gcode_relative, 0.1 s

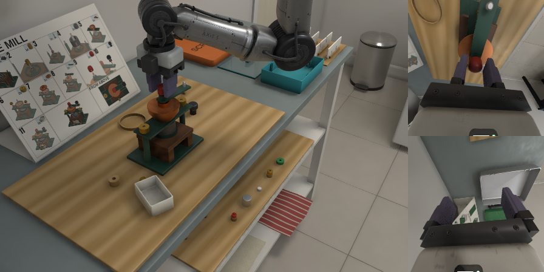R 583 -213 1226, 0 0 -100, 0 100 0, 94. L 185 7 1049, -1 0 -100, 2 100 0, 34. Base. Camera 829 525 1526, -68 -42 -60, -53 85 0

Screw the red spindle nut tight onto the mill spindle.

T2 G91 G1 X0.0 Y0.0 Z0.0 A0.2 B0.0 C12.8 S33.8
